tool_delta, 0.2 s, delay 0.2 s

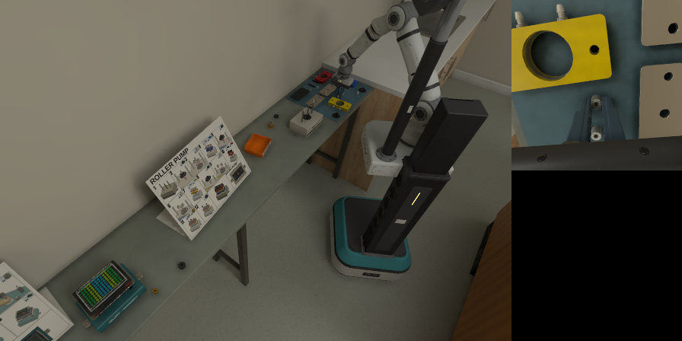R 479 1051 1490, 0 100 0, -77 0 64, 12. Base. Camera 1947, 0 75 66, 100 0 0

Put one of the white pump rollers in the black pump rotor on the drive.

R526502457500500500488 B500500500
